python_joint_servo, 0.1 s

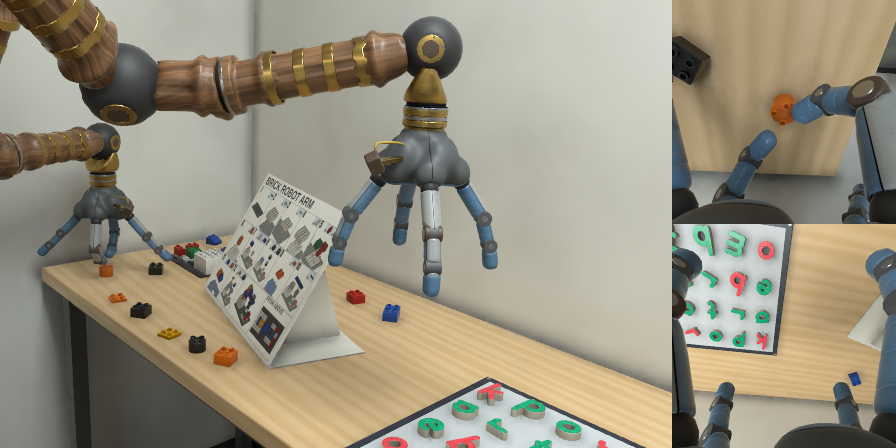R joints -73 50 77 95 -50 -103 -103, 630 26 269, 0 0 -100, 0 100 0, 195, tips 0 -110 179, 109 0 179, 0 109 179, -109 0 179. L joints -6 -28 73 99 27 -90 22, 44 684 38, 0 -1 -100, -6 -100 1, 30, tips 0 24 163, 143 0 160, 0 -25 163, -146 0 158. Torso joints 584. Base. Camera 429 -851 540, 10 96 -25, 99 -9 5
right.servo_j([-1.269, 0.880, 1.345, 1.658, -0.876, -1.796, -1.795])
right.gripper.move(0.195)
right.move_thumb(0.000, -0.110, 0.179)
right.move_index(0.109, 0.000, 0.179)
right.move_middle(0.000, 0.109, 0.179)
right.move_ring(-0.109, 0.000, 0.179)
left.servo_j([-0.103, -0.490, 1.273, 1.720, 0.471, -1.567, 0.376])
left.gripper.move(0.030)
left.move_thumb(0.000, 0.024, 0.163)
left.move_index(0.143, 0.000, 0.160)
left.move_middle(0.000, -0.025, 0.163)
left.move_ring(-0.146, 0.000, 0.158)
torso.move(0.584)
base.move(0.000, 0.000, 0.000)

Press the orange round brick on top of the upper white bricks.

left.servo_j([-0.095, -0.480, 1.263, 1.688, 0.459, -1.530, 0.378])
left.move_thumb(0.000, 0.025, 0.163)
left.move_index(0.147, 0.000, 0.157)
left.move_ring(-0.146, 0.000, 0.157)
